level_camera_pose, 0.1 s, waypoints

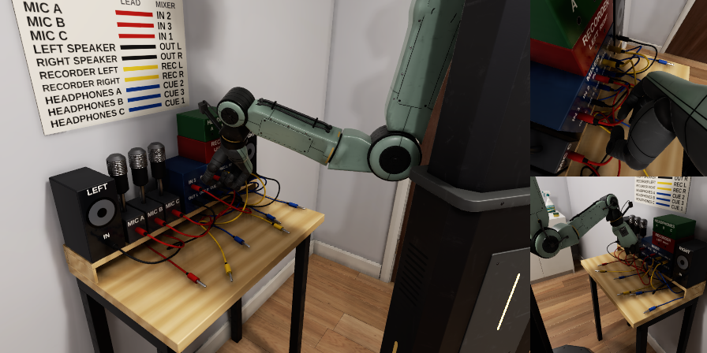R -132 386 831, -56 83 -6, 55 42 72, 5, tips 23 39 129, 24 74 131, 8 53 89, -13 48 80. Base. Camera 539, 1 39 92, 100 -2 0
R467597458444583494555542572005t500500500i500500500m500500500r500500500 B500500500

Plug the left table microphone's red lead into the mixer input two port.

R470595455447584487548542577005m500499499r500500499
